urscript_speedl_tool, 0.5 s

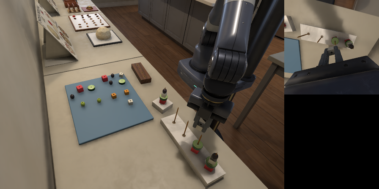R 206 435 350, 0 100 1, 81 1 -58, 20. Base. Camera 590, 3 66 75, 100 -5 0

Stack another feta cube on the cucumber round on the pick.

speedl(in_tool([0.000, 0.020, 0.030, 0.00, 0.00, 0.00]), a=5)
rq_move(216)
set_base([0.000, 0.000, 0.000])
